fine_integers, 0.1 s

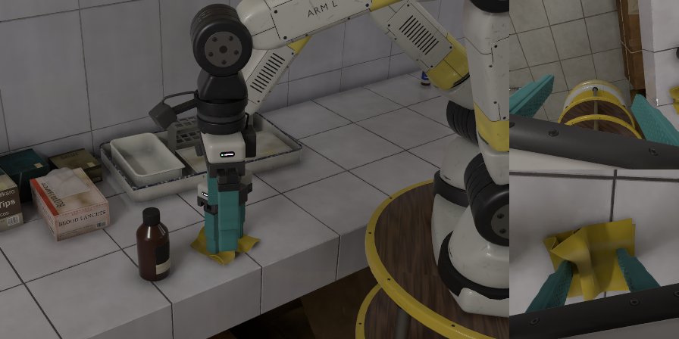R 570 -5 15, 0 0 -100, -49 -87 0, 63. L 500 344 292, 0 0 -100, 35 -94 0, 110. Camera 313 1186 841, 14 -87 -48, -98 -17 2
57004,-498,1485,30365,-7997,42,6306,49971,34382,29191,30919,5519,-48,11000

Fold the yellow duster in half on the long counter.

56805,-406,1220,30371,-8009,-11,5790,49967,34367,29197,30921,5519,-46,11000
